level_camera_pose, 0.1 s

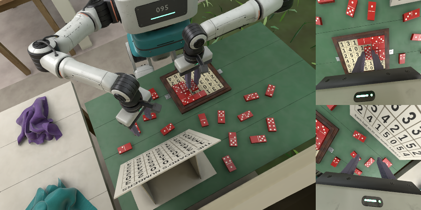R -143 722 306, 0 100 0, -53 0 -85, 69. L 58 736 488, 0 100 0, -90 0 -44, 26. Base. Camera 1574, -10 88 47, 99 12 0
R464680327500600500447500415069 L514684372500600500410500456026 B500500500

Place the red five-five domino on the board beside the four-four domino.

L515684372500600500410500456001
